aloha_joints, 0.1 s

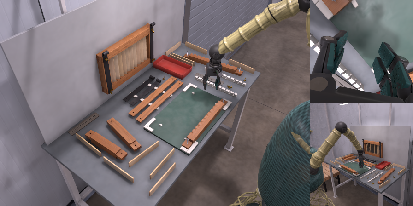R joints 143 16 19 111 -37 -43 76, 694 -172 99, 0 0 -100, 65 76 0, 58. Torso joints 595. Base. Camera -43 875 1127, 56 -46 -69, -64 -77 0
[2.501, 0.283, 0.334, 1.938, -0.647, -0.742, 1.326, 0.52, 0.595, 0.000, 0.000, 0.000]

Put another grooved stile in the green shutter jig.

[2.462, 0.361, 0.335, 1.858, -0.699, -0.808, 1.123, 0.52, 0.595, 0.000, 0.000, 0.000]
